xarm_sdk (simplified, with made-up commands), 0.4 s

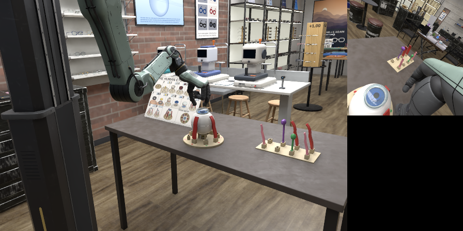R 382 418 1019, 5 11 -99, 95 -31 2, 17, tips 19 31 149, 21 82 150, 8 52 89, -13 48 79. Base. Camera 352 -760 1314, -8 95 -29, 100 7 -4
arm.set_servo_cartesian([381.7, 418.2, 1018.6, 178.9, -6.7, 72.2])
arm.set_gripper_position(123)
arm.move_thumb(19.4, 30.9, 148.6)
arm.move_index(20.6, 81.6, 150.1)
arm.move_middle(8.2, 51.9, 89.1)
arm.move_ring(-13.5, 48.2, 79.4)
base.move(0.0, 0.0, 0.0)

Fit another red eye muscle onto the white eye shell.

arm.set_servo_cartesian([399.5, 421.9, 1037.1, 178.9, -6.6, 80.2])
arm.set_gripper_position(121)
arm.move_thumb(19.1, 30.7, 148.6)
arm.move_index(20.5, 81.2, 150.1)
arm.move_middle(8.2, 52.1, 89.3)
arm.move_ring(-13.5, 48.2, 79.5)
